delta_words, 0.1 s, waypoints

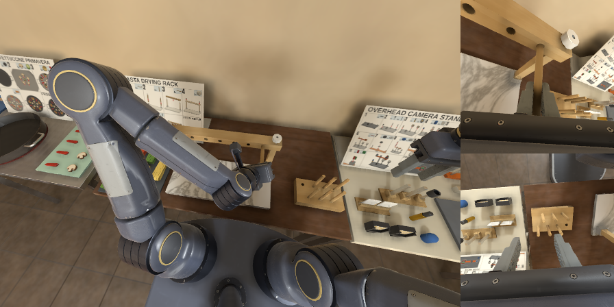R 435 362 186, 0 100 0, -99 0 15, 52. L 108 491 281, 47 61 64, 85 -52 -13, 11. Base. Camera 732, 0 83 56, 100 0 0

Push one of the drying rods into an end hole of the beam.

R down 1 near 1 cw 1 L away 4 close 11 B500500500
